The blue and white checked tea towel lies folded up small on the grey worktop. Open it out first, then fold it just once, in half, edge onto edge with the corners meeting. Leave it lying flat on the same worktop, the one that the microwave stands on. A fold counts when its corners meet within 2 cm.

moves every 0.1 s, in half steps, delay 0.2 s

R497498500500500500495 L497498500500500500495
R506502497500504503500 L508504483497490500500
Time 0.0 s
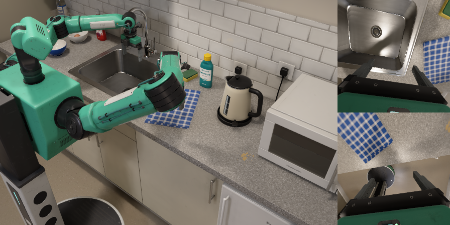C539 R494726544499600500578501437110e490644455 L441736667500600500578500437107e348687660

R517508491499512504495 L528512458494476497495
R526512486499518507500 L543518439490466496500
R531514485497520509494 L547518435490462496495
R531514485497518509500 L546518436490462496500
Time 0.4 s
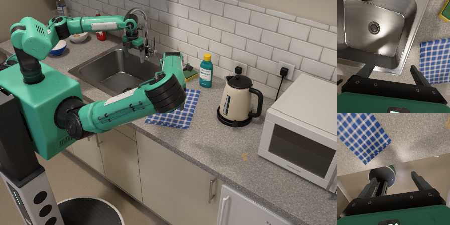C539 R497727543496600499573503431100e491646454 L446739659502600496586496449100e352689659

R529512486499518507495 L545518435490462496496
R526512486499518507500 L543518436489464498500
R528512488499518507495 L543518436490464496495
R528512488497518509500 L545518438490462496500
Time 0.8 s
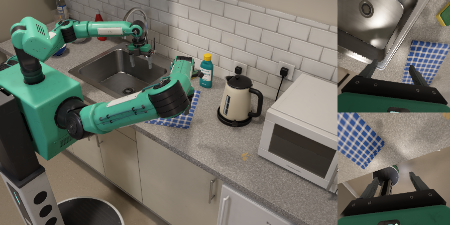C539 R504730540489599499562506422089e493649453 L457743646506599490597492476091e361692656

R528512488497520509495 L545520438490462496495
R528512488499520507500 L545518438490464496500
R528514488499518507495 L543518436489464495495
R528514485499518507500 L545518435489462495500
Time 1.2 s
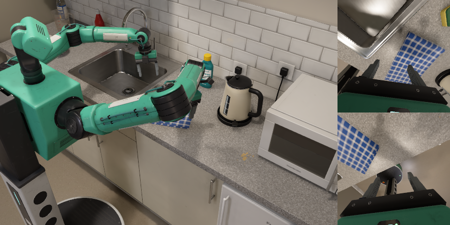C539 R512734538482598500548508413074e495652452 L469748631513598484599488507076e368696652

R528512488497518509495 L545518435490462496495e537512475
R528512488497518509500 L546518436490464496500e540510472
R528512488499518507495 L545518438490464496495e537514472
R528512488499518507500 L543518436490462496500e539518470
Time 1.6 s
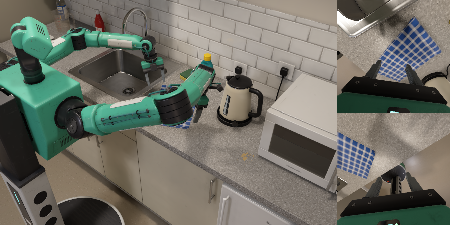C539 R518737535476597500537509408069e497655452 L478752619519596482594487532071e376698647

R526512486499518507494 L543516436490462496495e537512469
R528512485497518509500 L545518438490464496500
R529512486497518509495 L545518438490464496496
R528514488499518507500 L543518436490462496500
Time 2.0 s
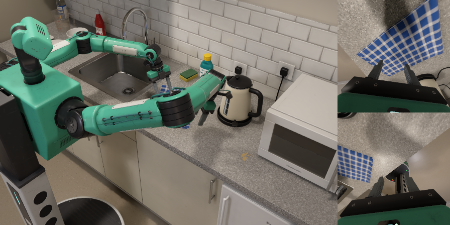C539 R525740532470595503522510403053e498658452 L490757604527594481580489560057e384701641

R528512488499520507495 L545518438490462496495
R528512488499520507500 L543516436490464496500
R528512488499518507495 L545518435490462496495
R526512486497518509500 L545518438490462496500
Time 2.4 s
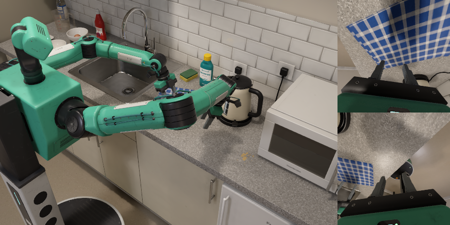C539 R532744530465593507508510401043e500661453 L500761591535592482560493580047e392703632

R528512488497518509495 L545518438490462496495
R528512488499518507500 L543516436490462496500
R528512488499518507500 L543516436491464495500
R518508490499514504500 L531512452493474496500
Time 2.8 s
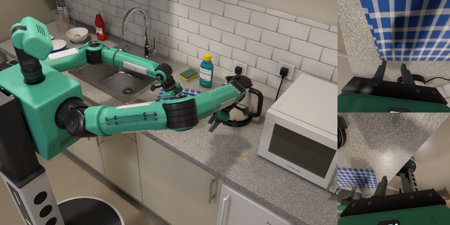C539 R539747527460591510494508401038e502664455 L511766578541590486535498594042e401705621

R507502496499506501500 L512504478497488497500
L499498499
hold
L497498500499500499500
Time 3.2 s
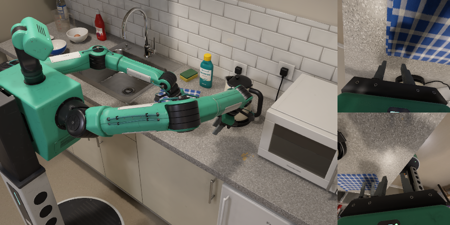C539 R541748527459591511489507401038e503665456 L514767574543589488527500596042e404706615

hold
R497498497
R494496497
L494496500
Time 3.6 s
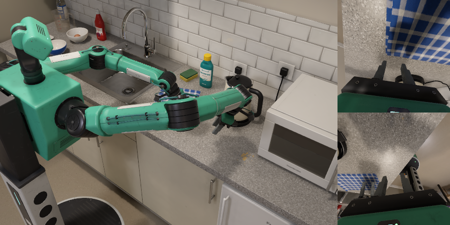C539 R541748526459591511489507401038e503665456 L514767573544589488527500596042e404707615

R494496497
hold
hold
L513528501
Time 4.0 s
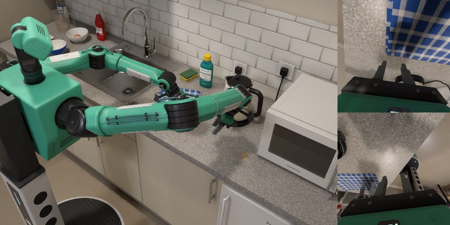C539 R541748526459591511489507401038e502665456 L514767574544589488527500596042e404706616

L524554501
L518554501
L507534501
L499522501
